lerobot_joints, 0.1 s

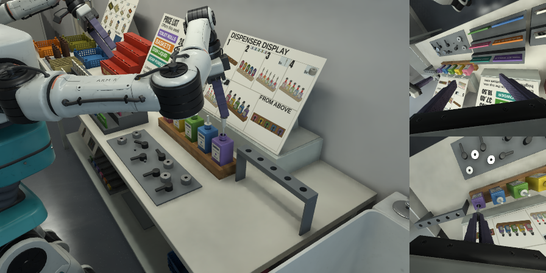R joints 100 62 -87 98 -98 98 -102, 504 -391 1025, 18 -17 -97, 70 72 0, 7. L joints 92 55 -74 91 -67 75 -163, 540 174 1090, 21 -60 -77, 41 77 -48, 128. Torso joints 362. Base. Camera -177 -895 1445, 66 55 -51, 64 -77 0
{"right_j1.pos": 99.9, "right_j2.pos": 62.1, "right_j3.pos": -86.8, "right_j4.pos": 98.0, "right_j5.pos": -98.1, "right_j6.pos": 98.5, "right_j7.pos": -101.6, "right_grip.pos": 5, "left_j1.pos": 91.7, "left_j2.pos": 54.7, "left_j3.pos": -73.5, "left_j4.pos": 91.2, "left_j5.pos": -67.3, "left_j6.pos": 74.6, "left_j7.pos": -163.5, "left_grip.pos": 100, "t1.pos": 362.3, "forward.pos": 0.0, "left.pos": 0.0, "turn_left.pos": 0.0}

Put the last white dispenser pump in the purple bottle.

{"right_j1.pos": 99.2, "right_j2.pos": 62.3, "right_j3.pos": -87.0, "right_j4.pos": 98.3, "right_j5.pos": -98.5, "right_j6.pos": 97.7, "right_j7.pos": -101.4, "right_grip.pos": 0, "left_j1.pos": 91.7, "left_j2.pos": 54.7, "left_j3.pos": -73.6, "left_j4.pos": 91.2, "left_j5.pos": -67.4, "left_j6.pos": 74.6, "left_j7.pos": -163.5, "left_grip.pos": 100, "t1.pos": 362.3, "forward.pos": -0.1, "left.pos": 0.1, "turn_left.pos": 0.0}
